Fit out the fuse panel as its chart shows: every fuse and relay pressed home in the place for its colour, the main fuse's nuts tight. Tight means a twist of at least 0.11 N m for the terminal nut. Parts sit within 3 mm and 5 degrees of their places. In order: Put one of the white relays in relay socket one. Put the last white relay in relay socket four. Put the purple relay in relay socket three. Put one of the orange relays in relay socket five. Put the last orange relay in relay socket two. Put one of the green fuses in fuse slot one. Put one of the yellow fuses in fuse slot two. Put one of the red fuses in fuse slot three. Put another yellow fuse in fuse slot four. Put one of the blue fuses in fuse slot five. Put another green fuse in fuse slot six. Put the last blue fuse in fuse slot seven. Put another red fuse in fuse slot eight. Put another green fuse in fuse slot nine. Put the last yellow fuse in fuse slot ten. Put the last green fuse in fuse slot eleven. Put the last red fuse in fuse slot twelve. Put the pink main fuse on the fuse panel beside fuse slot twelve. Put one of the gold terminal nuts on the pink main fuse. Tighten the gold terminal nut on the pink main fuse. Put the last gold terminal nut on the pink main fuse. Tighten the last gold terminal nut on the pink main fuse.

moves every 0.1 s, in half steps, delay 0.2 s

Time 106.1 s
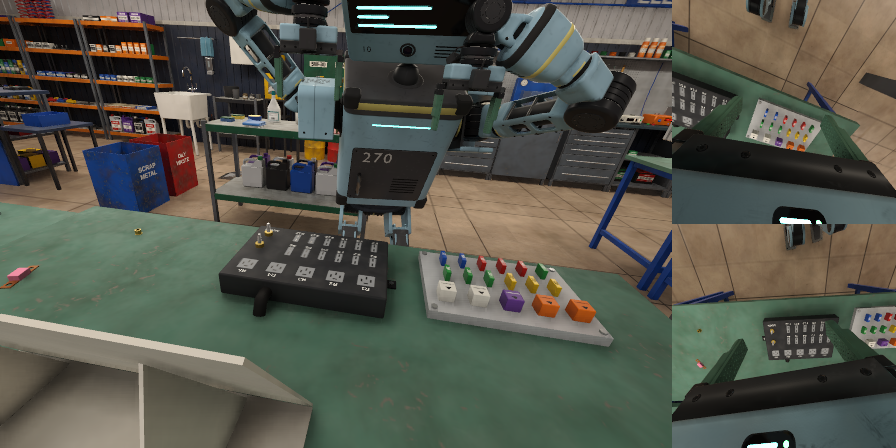C526 R488508423500600500600500500110e434461478 L573520422500600500600500500110e642501418

hold
B501498499
B504493496
B508487491
B512480487
B515475484
B517470481
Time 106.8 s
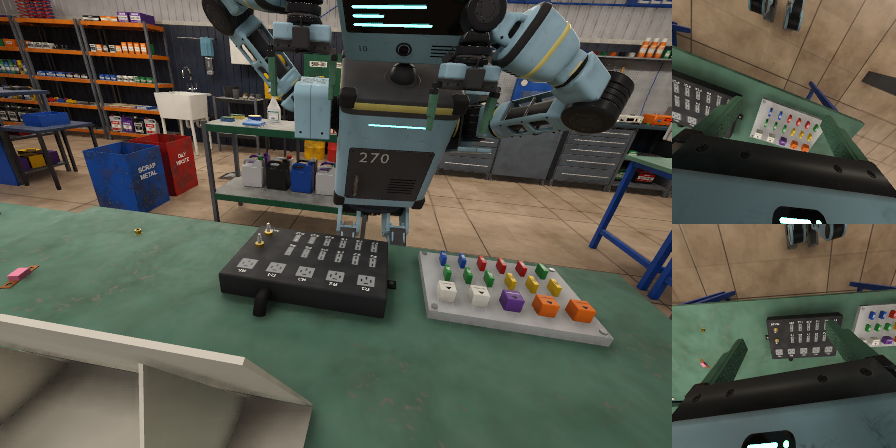C526 R483508422500600500600500498110e431461478 L568520420500600500600500498110e638501415

B519467479
B520465478
B520464478
B519466478
B518468479
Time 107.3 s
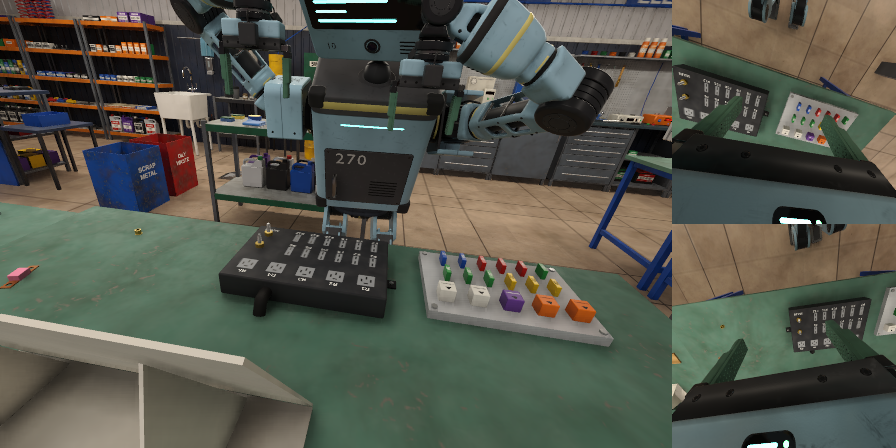C526 R459508418500600500600500491110e413461478 L544520409500600500600500491110e614501400

B516472482
B514476485
B511482488
B507489492
B503495497
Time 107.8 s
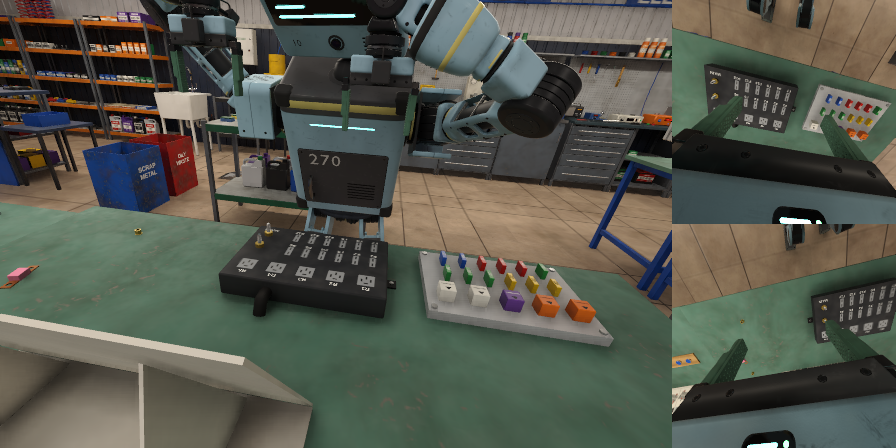C526 R436508416500600500599500484110e394461479 L521520401500600500599500484110e589501387

hold
hold
hold
hold
L505508493500500500460e515494505
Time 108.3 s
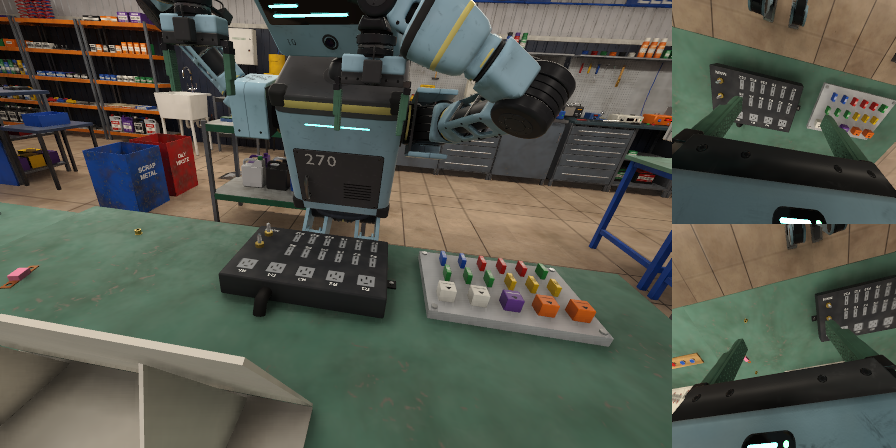C526 R434508416500600500599500483110e391461479 L518520400500600500599500483110e585501384

L513518485500500500460e531490510
L522530475500500500460e545490514
L526538466500500500460e552492516
L533548459500500500473e559496519
L538554454e559500521
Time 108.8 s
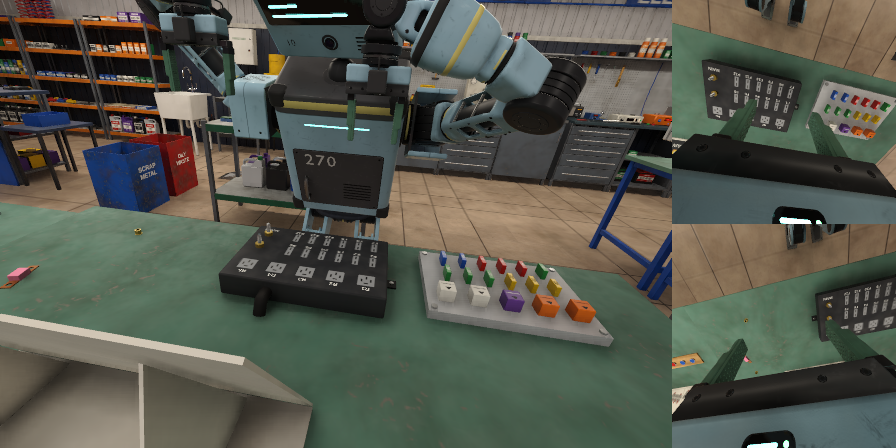C526 R434507416500600500599500483110e391461479 L521525396500600500599500483066e591500386

L540554454e558498524
L540556454e553512520
L542558453
L542556453
L538546456
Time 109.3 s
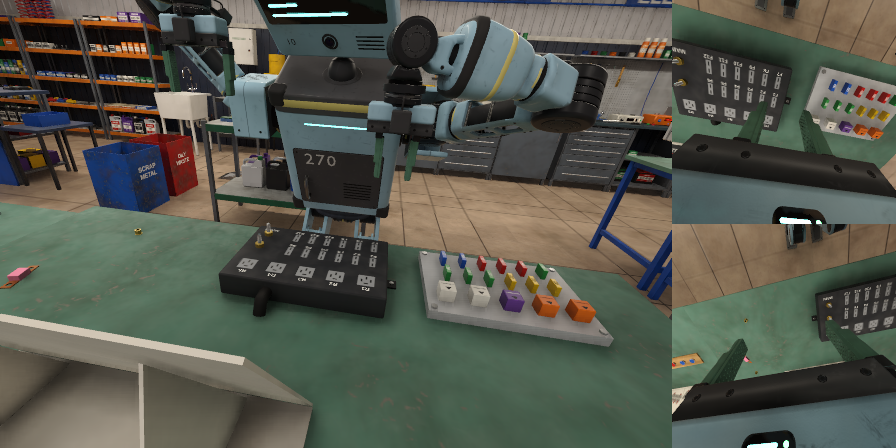C526 R434508416500600500599500483110e390461479 L532540384500600500599500483046e605500391

L532540463
L521528473
L515520483
L509510492
hold
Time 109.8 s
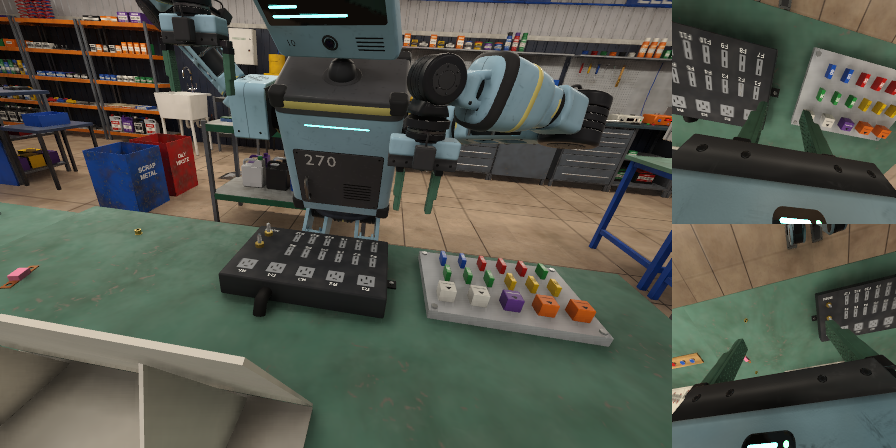C526 R434508416500600500599500483110e391461479 L540551374500600500599500483046e613509393

hold
hold
L508508488
L520518476
L534530463e520512510
L542536455
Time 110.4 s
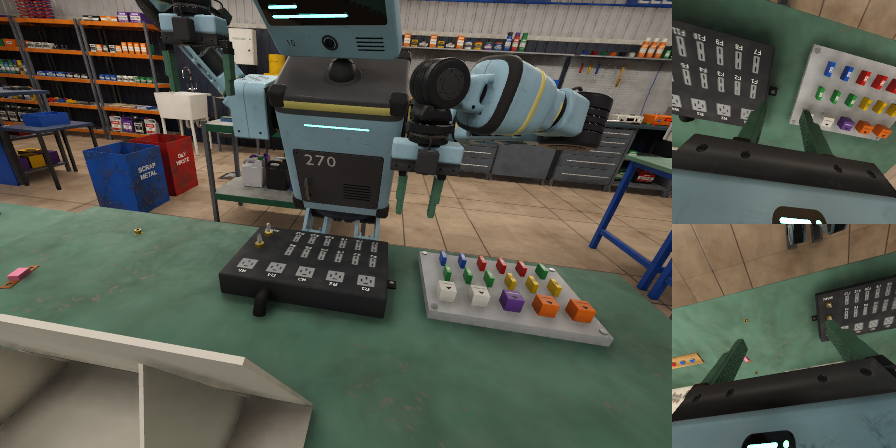C526 R434508416500600500599500483110e391461479 L541552373500600500598500483046e614510394

L545540450
L545544450
L540548456
L534556463
L522550475
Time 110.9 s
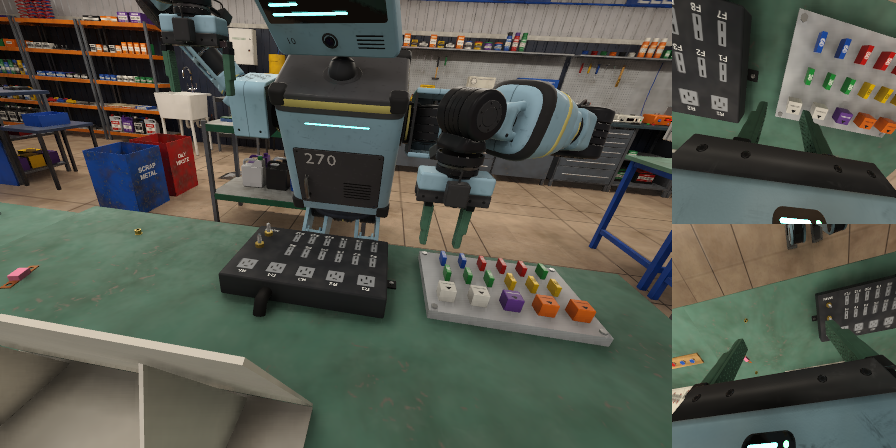C526 R434508416500600500599500483110e390461479 L552562361500600500599500483046e620515397

L510534488
L504516497
L502506500
hold
hold
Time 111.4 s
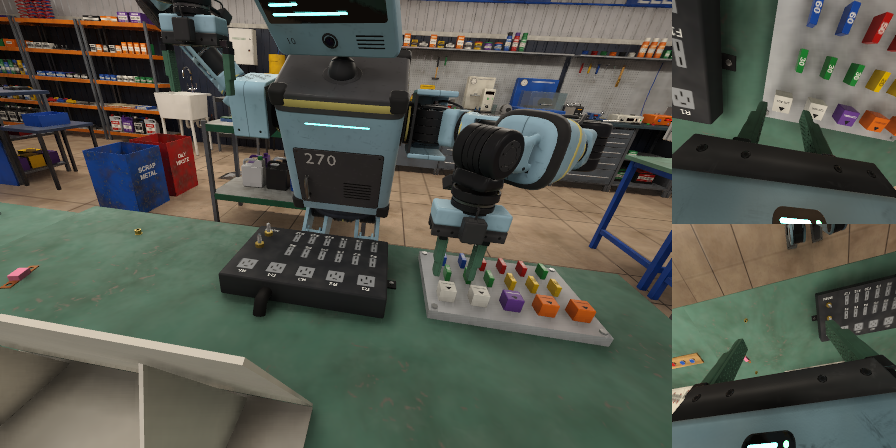C526 R434508416500600500599500483110e390461479 L557572355500600500599500483046e621520398

L498510500500500500494
L496524499
L496538499
L496546499
L498540500e500510498
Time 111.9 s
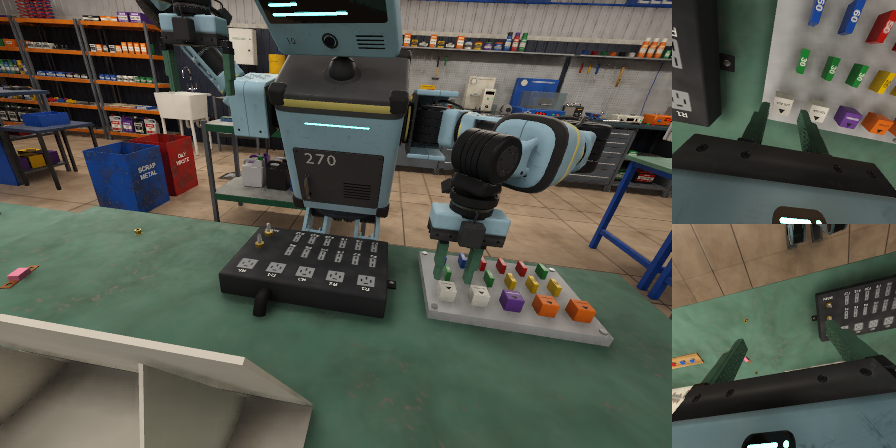C526 R434508416500600500599500483110e390461479 L557575355500600500599500483040e621521397

L500528500
L500512500
hold
hold
hold
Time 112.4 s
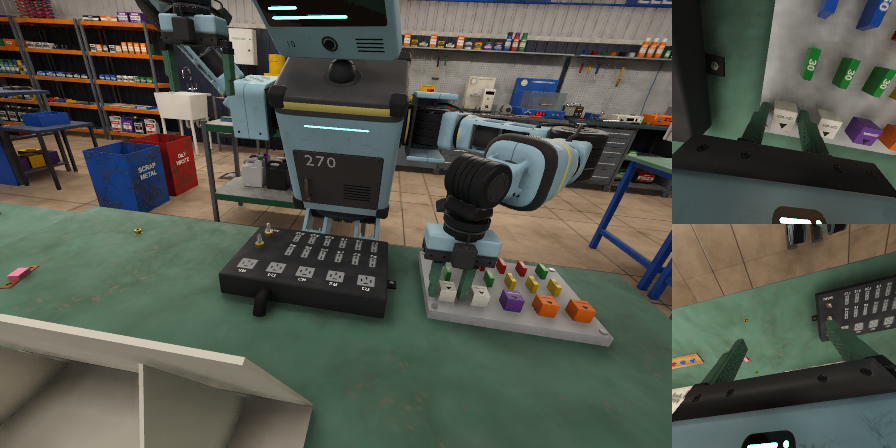C526 R434508416500600500599500483110e391462479 L556583355500600500599500483040e621524397

L500500500500500500460
hold
hold
hold
hold
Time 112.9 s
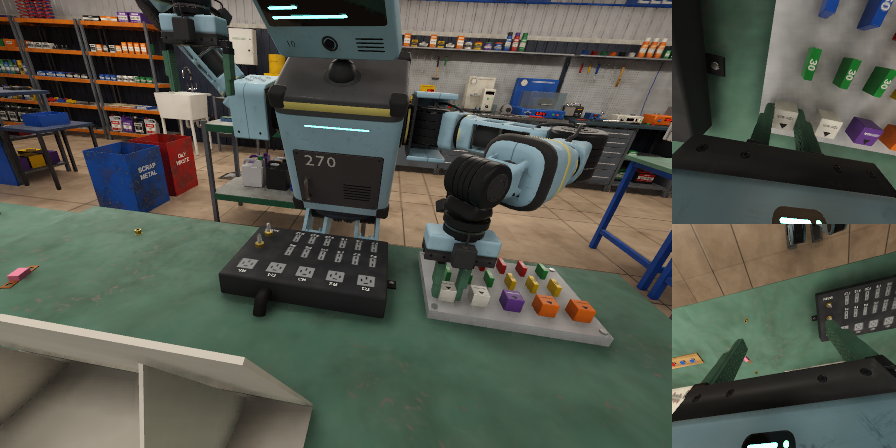C526 R434508416500600500599500483110e391462479 L556584355500600500599500483027e621524397

hold
L500490502
L500476502
L500462500
L498450500
L494438501
L486432503
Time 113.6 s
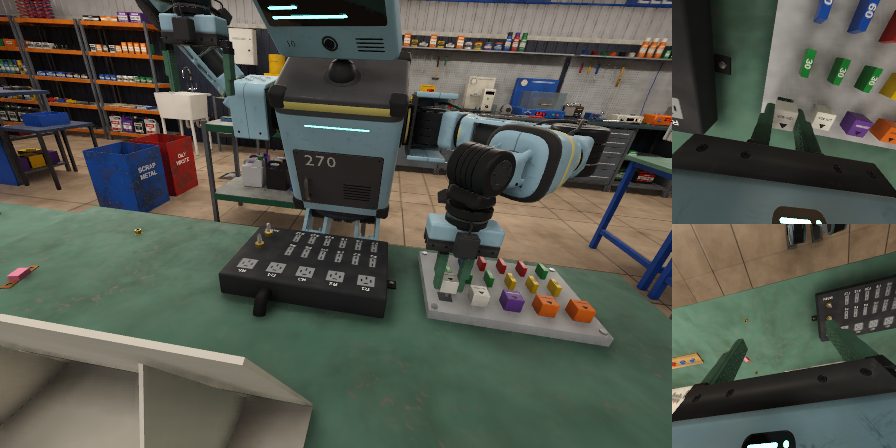C526 R434508416500600500599500483110e391462479 L556578355500600500599500483027e621522397

L464442501
L441462499e456476472
L428482498
L427494500
L425502502
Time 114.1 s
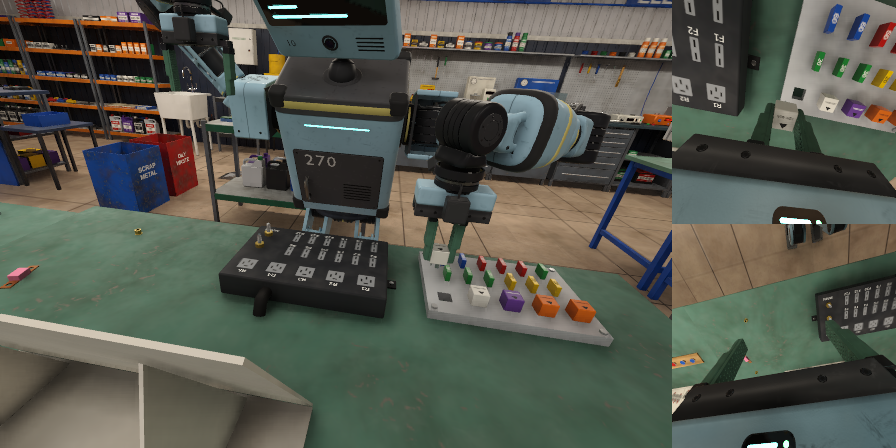C526 R434508416500600500599500483110e391461479 L547564356500600500599500483027e615516394

L425500502
L423502503
L427506502
L441516499e450500483
L461524497
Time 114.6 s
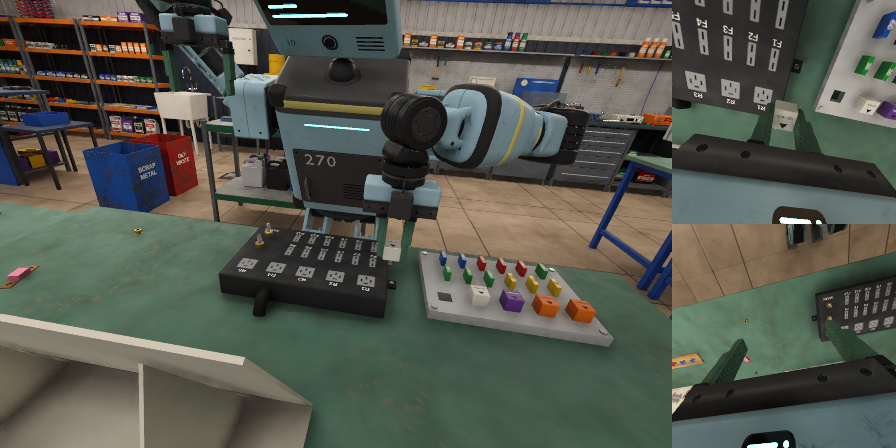C526 R434508416500600500599500483110e391461479 L527564356500600500599500483027e599515386

L482526499
L494524501
L500514502
hold
hold
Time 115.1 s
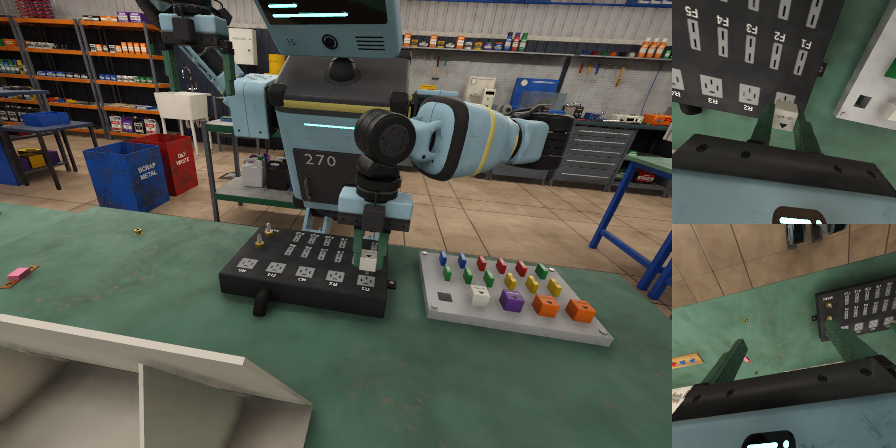C526 R434508416500600500599500483110e391461479 L519570356500600500599500483027e591517383

L500500500
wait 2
L500502500
L500506498
L500510498
L500510498
L500510500
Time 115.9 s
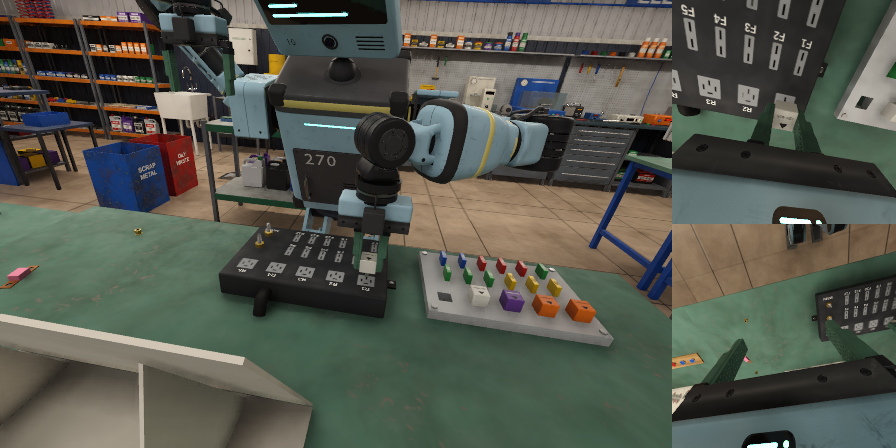C526 R434508416500600500599500483110e390461479 L519571356500600500599500483027e592517383

L500508500
L500506500
L502506500
L502506500
L500506500
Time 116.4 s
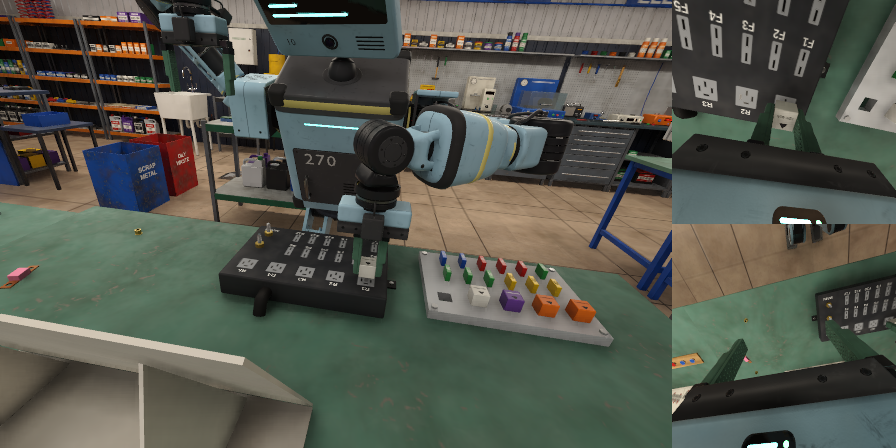C526 R434508416500600500599500483110e390461479 L519573356500600500599500483027e592519383

L500508498
L500508498
L502508500
L502508500
L502508500
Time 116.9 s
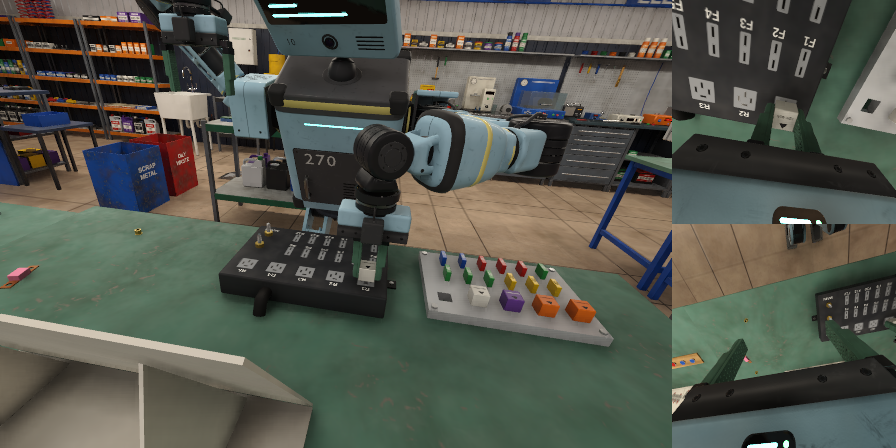C526 R434508416500600500599500483110e390461479 L519575356500600500598500483027e592520383

L502510500
L500510500
hold
L502500500
hold
hold
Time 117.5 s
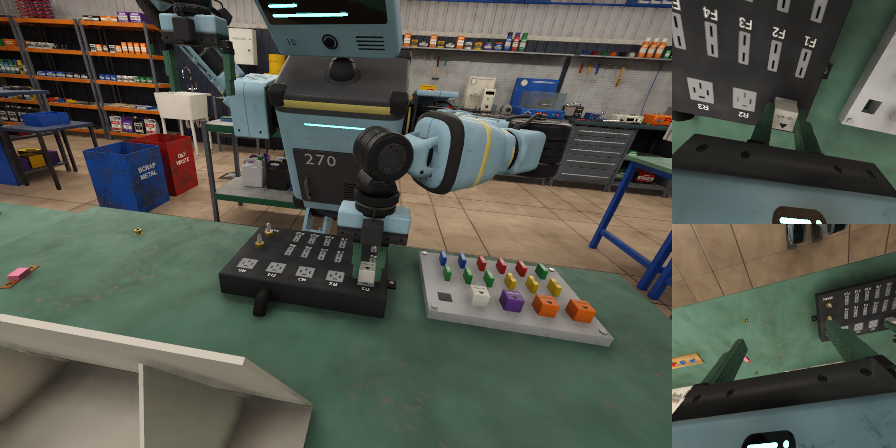C526 R434508416500600500599500483110e391461479 L519575356500600500599500483027e592520383

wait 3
L502502500
L502508500
L502514500
L502520500
L502524500
L502524500
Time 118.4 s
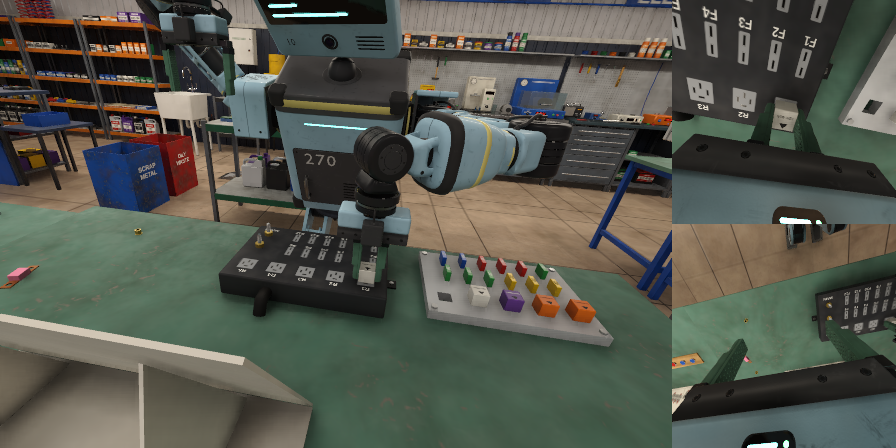C526 R434508416500600500599500483110e391461479 L519576356500600500599500483027e592520383

L502524500
L502524500
L502526500
L502528500
L502530500
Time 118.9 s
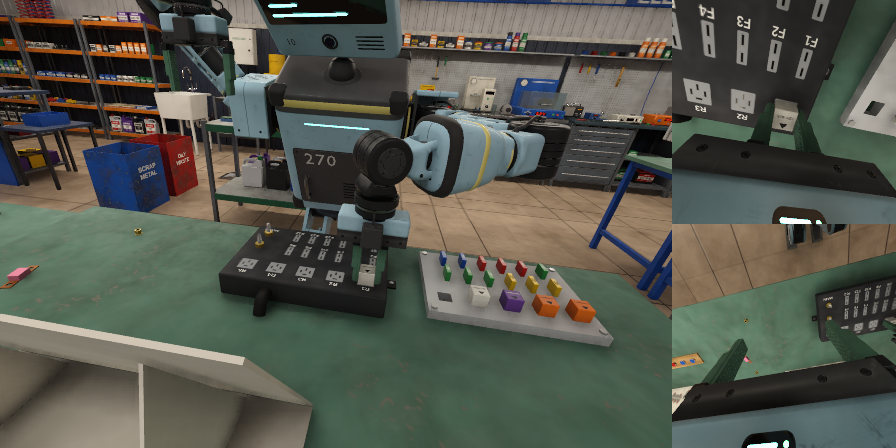C526 R434508416500600500599500483110e391461479 L519577356500600500599500483027e592521383

hold
hold
hold
L502514498
L502526500
L502528500
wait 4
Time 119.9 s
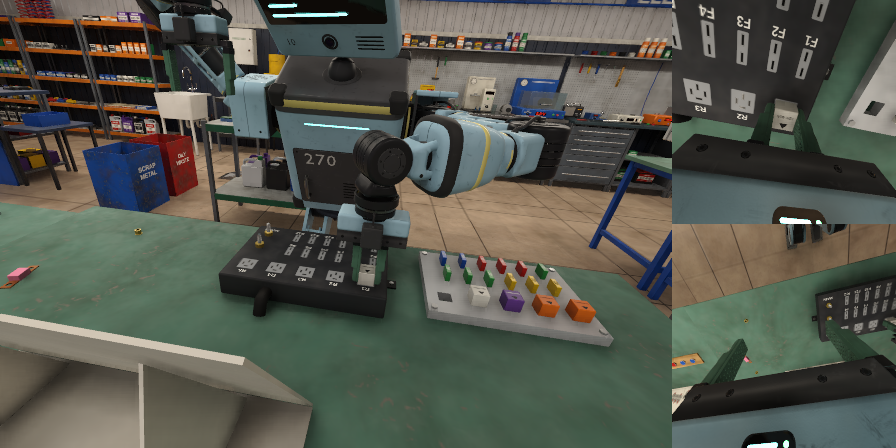C526 R434508416500600500599500483110e390461479 L519577356500600500599500483027e592521383

L502524500
L502520500
L502516500
L502514500
L502512502
L502510502
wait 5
L502506500
L504502499
L504500499
L504498499
L504496499
hold
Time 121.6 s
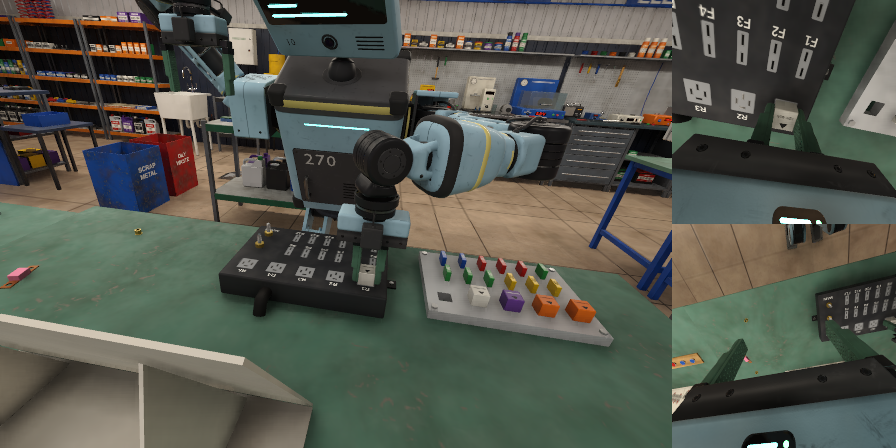C526 R434508416500600500599500483110e390461479 L519577356500600500598500483027e592521383

hold
hold
hold
L500500500500500500500
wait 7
L500500500500500500514
L500500500500500500511
hold
hold
hold
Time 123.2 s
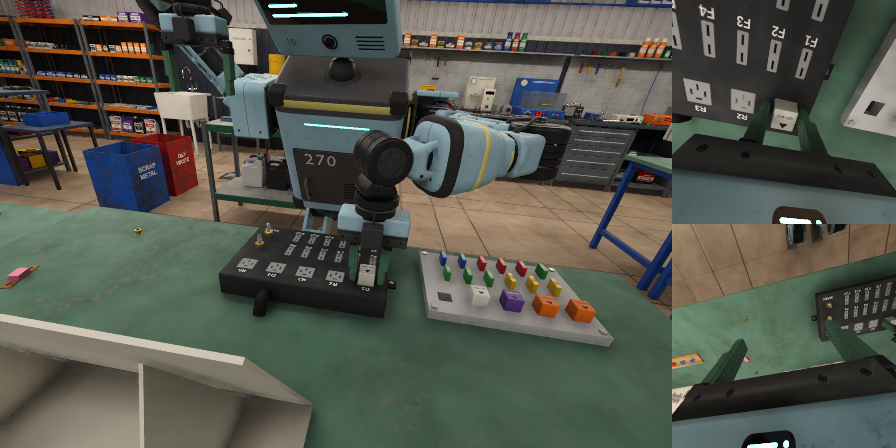C526 R434508416500600500599500483110e391461479 L519577356500600500598500483038e592521383

hold
L500486500
L502472500
L508458498
L520452498500500498504
L544460498
L569476497
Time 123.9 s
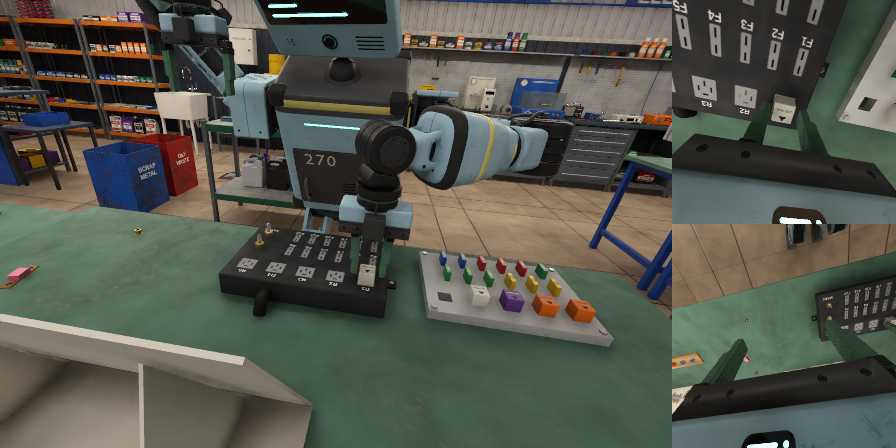C526 R434508416500600500599500483110e391461479 L520571356500600500598500483038e592519383

L585488496
L587496495
L587500495
L587500495e564500536
L589502497
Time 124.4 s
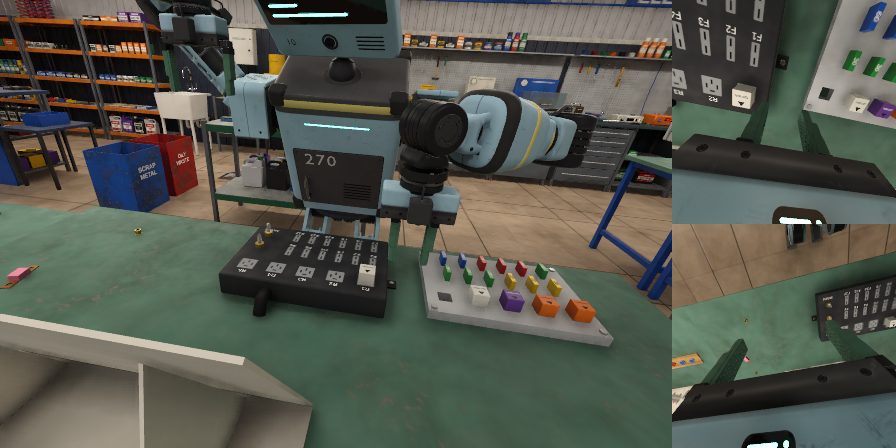C526 R434508416500600500599500483110e390461479 L538565355500600500598500483042e607517389

L587504497
L587508495
L580508495
L558524497
L534538497
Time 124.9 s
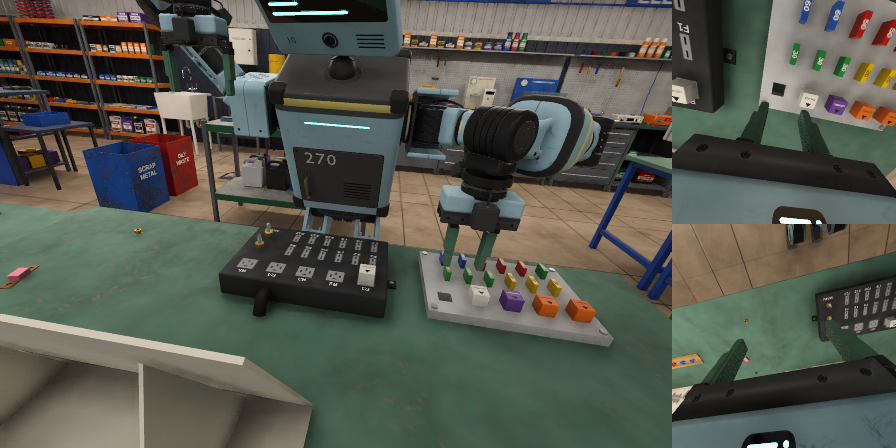C526 R434508416500600500599500483110e390460479 L561566353500600500598500483042e623518399

L514538497500500500500
L504530497
L500516500
hold
hold
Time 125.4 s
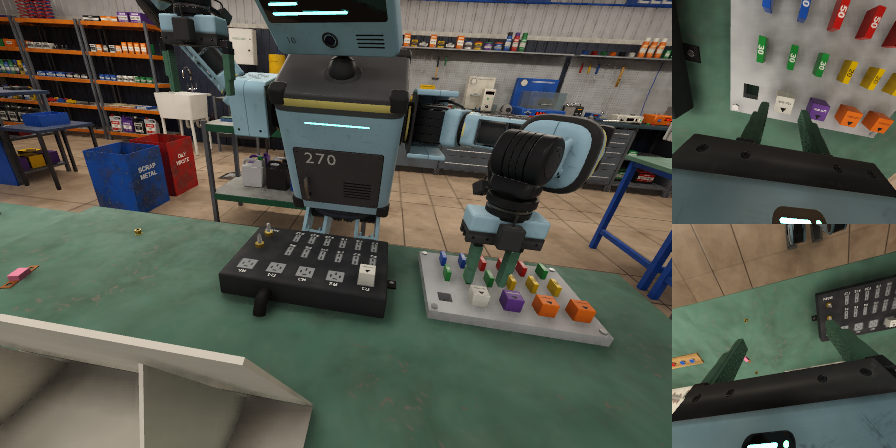C526 R434508416500600500599500483110e390460479 L570574353500600500598500483042e628522403

hold
L500510500500500500496
L500520500
L502534502
L502540502e502506502
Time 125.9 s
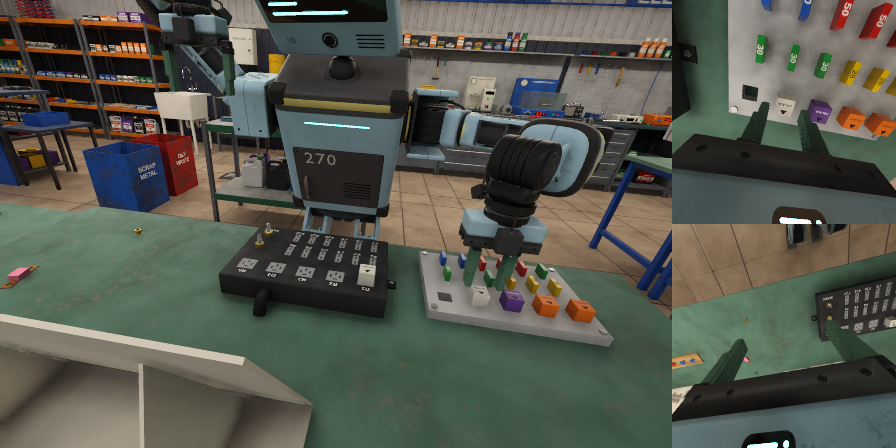C526 R434508416500600500599500483110e390460479 L570576353500600500598500483038e628522403

L500536500
L500522500
L500510500
L500504500
hold
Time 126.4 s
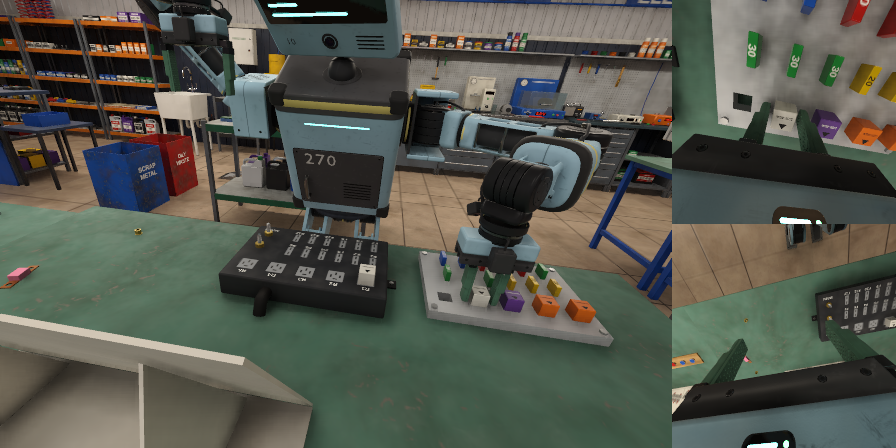C526 R434508416500600500599500483110e390461479 L570584353500600500598500483038e628524404

hold
L500500500500500500462
hold
hold
hold
hold
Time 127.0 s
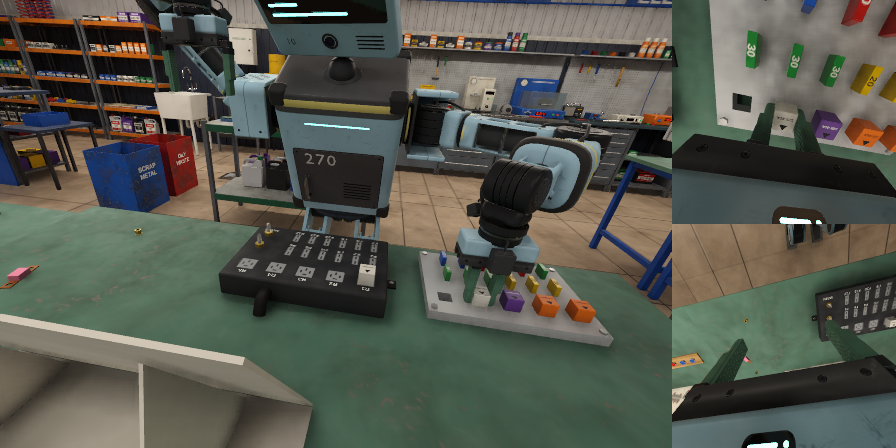C526 R434508416500600500599500483110e390461479 L570584353500600500598500483027e628524404

hold
L500486500
L500472500
L498454500
L496442501
L492428502
L482426503
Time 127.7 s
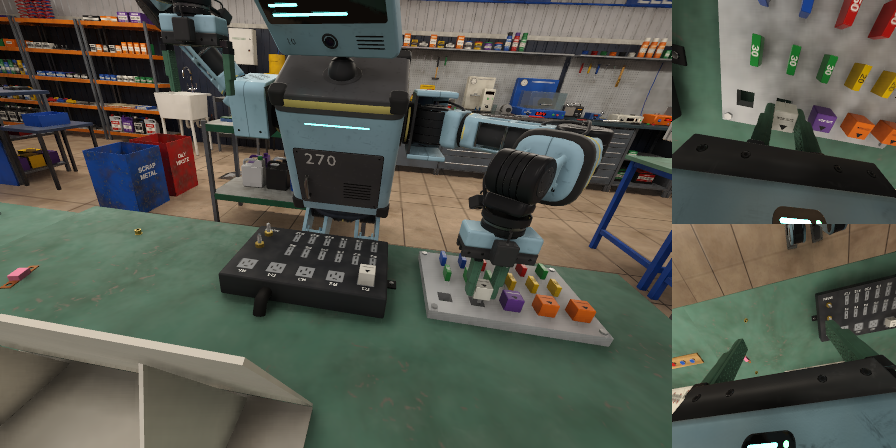C526 R434508416500600500599500483110e390461479 L570579353500600500598500483027e628523404

L454446505
L428472506e456480464
L412490507
L410498509
L409502512
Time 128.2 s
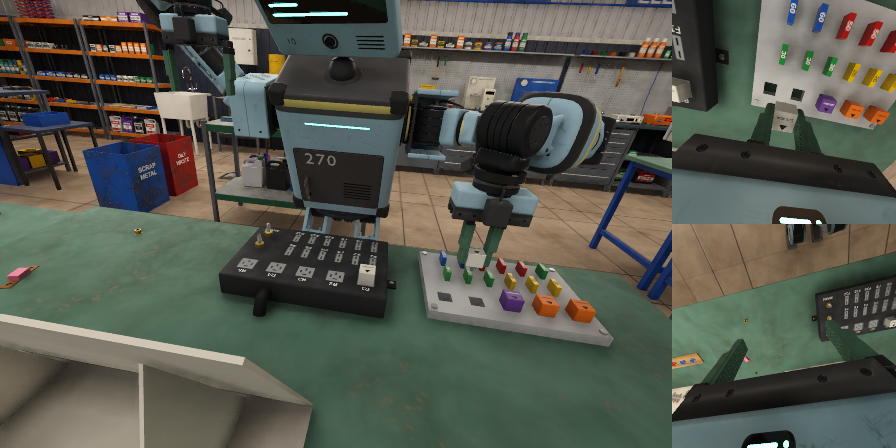C526 R434508416500600500599500483110e390461479 L561564354500600500598500483027e623517399

L410498511
L410498511
L412500511e435490470
L410500511
L410498511
